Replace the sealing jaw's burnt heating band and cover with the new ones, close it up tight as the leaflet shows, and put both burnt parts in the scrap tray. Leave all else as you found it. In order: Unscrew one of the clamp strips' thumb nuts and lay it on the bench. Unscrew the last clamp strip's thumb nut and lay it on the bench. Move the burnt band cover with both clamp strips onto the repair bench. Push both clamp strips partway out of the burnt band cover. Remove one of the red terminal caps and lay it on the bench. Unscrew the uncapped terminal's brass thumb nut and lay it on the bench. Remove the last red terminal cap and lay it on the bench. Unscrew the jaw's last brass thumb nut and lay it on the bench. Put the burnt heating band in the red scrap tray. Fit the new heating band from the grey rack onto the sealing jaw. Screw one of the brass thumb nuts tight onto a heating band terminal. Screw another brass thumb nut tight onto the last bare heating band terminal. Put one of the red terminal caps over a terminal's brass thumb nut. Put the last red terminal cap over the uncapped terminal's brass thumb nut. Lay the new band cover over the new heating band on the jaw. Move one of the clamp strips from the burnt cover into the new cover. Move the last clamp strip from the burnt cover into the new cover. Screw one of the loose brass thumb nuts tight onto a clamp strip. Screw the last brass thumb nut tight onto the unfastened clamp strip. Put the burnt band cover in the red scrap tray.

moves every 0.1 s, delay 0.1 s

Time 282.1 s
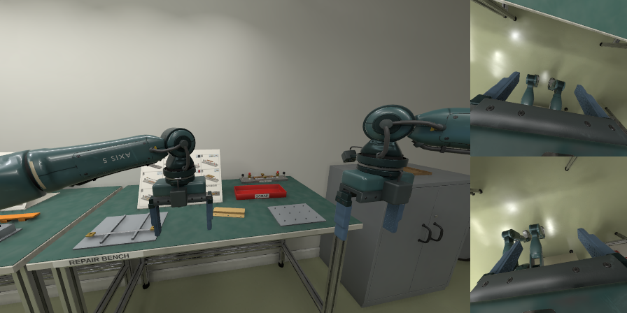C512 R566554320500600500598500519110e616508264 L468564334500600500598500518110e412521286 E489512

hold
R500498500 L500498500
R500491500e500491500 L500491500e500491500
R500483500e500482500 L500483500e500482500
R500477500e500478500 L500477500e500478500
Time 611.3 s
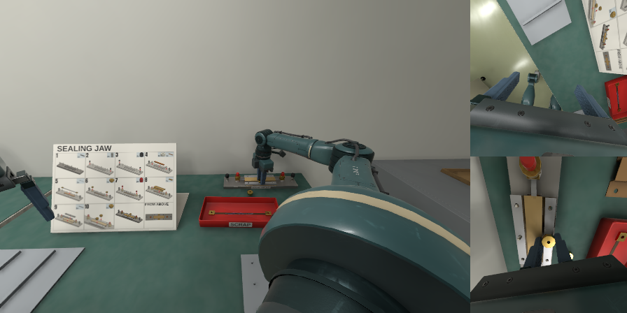C527 R528610399500600500530500405025e574549340 L405557289500600500563500578110e394515215 E449528

R500500500500476500510
R500500500500451500507
R500500500500443500500
R500501500499443500500
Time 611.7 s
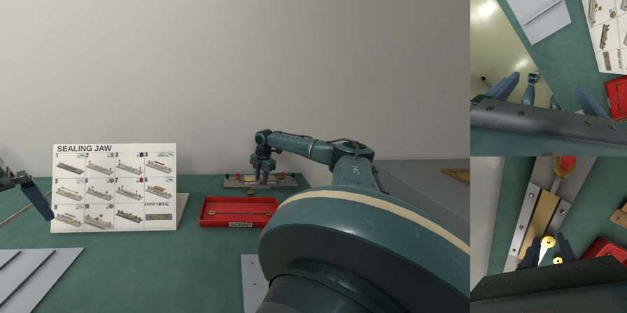C527 R528610399500600500571500429032e574549340 L405557289500600500563500578110e394515215 E449528

R500501500499443500500
R500500500499443501500
R500499500499443501500
R500500500500444500500
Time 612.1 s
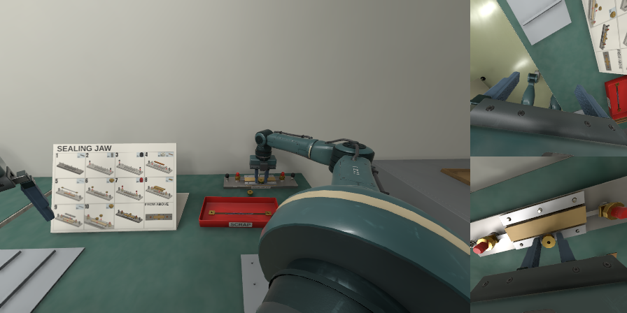C527 R528610399500600500600500509032e574549340 L405557289500600500563500578110e394515215 E449528

R500500500500443500500
R500500500500442500500
R500500500499443500500
R500500500499443500500
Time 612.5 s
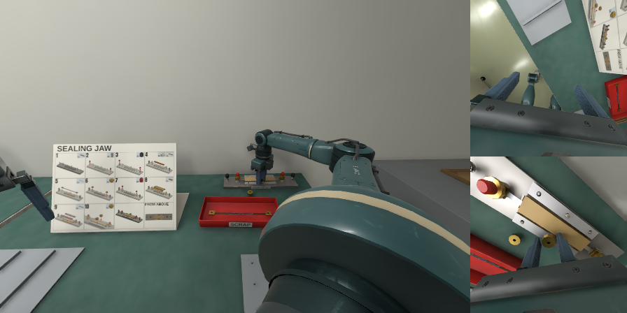C527 R528610399500600500556500583032e574548340 L405557289500600500563500578110e394515215 E449528

R500500500500443500500
R500500500500443500500
R500500500499443500500
R500500500499443501500
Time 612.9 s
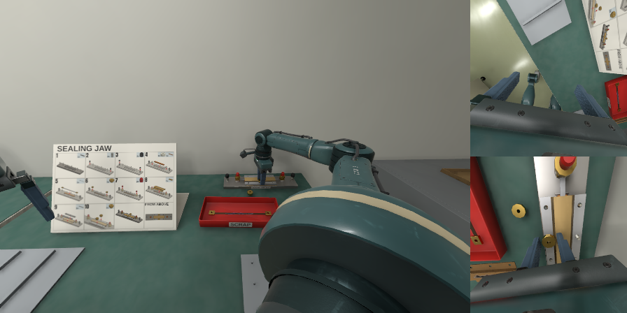C527 R528610399500600500472500596032e574549340 L405557289500600500563500578110e394515215 E449528

R500500500499443501500
R500500500500451500487
R500500500500492500500
R500500500500535500500
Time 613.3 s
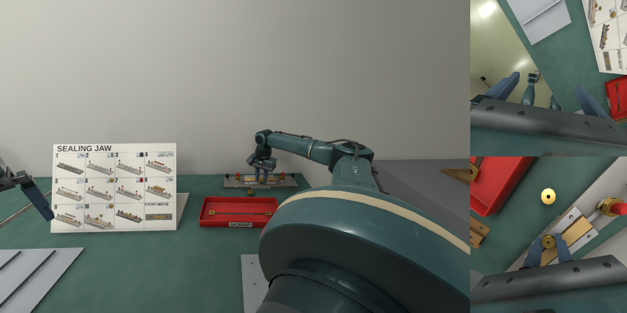C527 R528610399500600500416500554026e574549340 L405557289500600500563500578110e394515215 E449528

R500500500501554500500
R500500500501557499500
R500500500500557499493e500498501
R500500500500558500504
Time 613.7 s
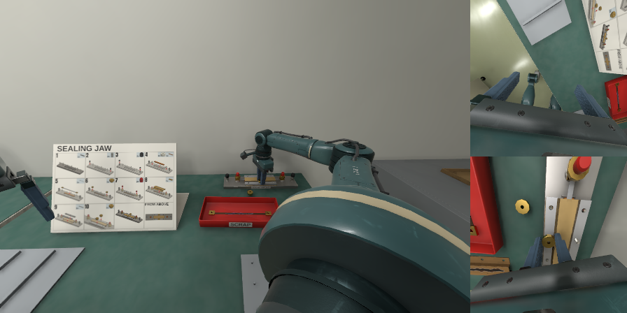C527 R528610399500600500479500598025e574549340 L405557289500600500563500578110e394515215 E449528

R500500500501557500500
R500500500501557500500
R500500500501557499500
R500500500500557499500
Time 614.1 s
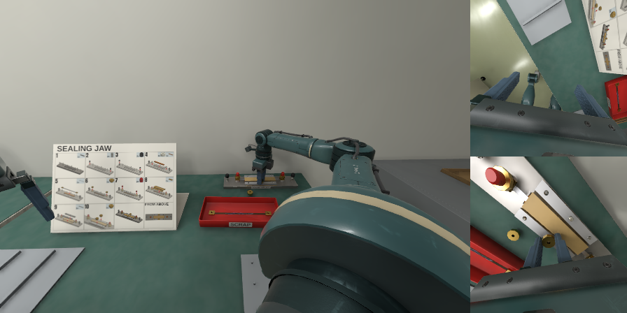C527 R528610399500600500562500578025e574548340 L405557289500600500563500578110e394515215 E449528

R500500500501557500500
R500500500501557500500
R500500500500557500500
R500500500500558499500
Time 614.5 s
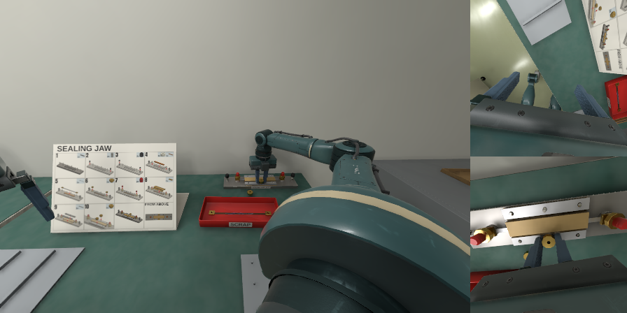C527 R528610399500600500600500502025e574548340 L405557289500600500563500578110e394515215 E449528

R500500500501557499500
R500500500501553499500
R500500500500533500500
R500500500500512500500
